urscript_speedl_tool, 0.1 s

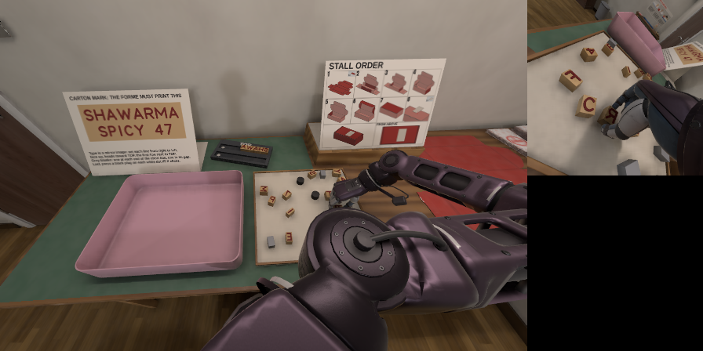R 240 494 297, 0 100 0, -100 0 -3, 19, tips 13 17 104, 13 61 106, 5 36 62, -8 34 56, -18 33 50. Base. Head -49 49. Camera 524, 0 75 66, 100 0 0

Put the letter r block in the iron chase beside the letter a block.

speedl(in_tool([0.000, 0.000, 0.000, 0.00, 0.00, 0.00]), a=5)
rq_move(214)
set_thumb([0.000, 0.011, 0.000])
set_index([0.000, -0.020, 0.000])
set_middle([0.000, 0.000, 0.000])
set_ring([0.000, 0.000, 0.000])
set_little([0.000, 0.000, 0.000])
set_base([0.000, 0.000, 0.00])
set_head([0.00, 0.00])
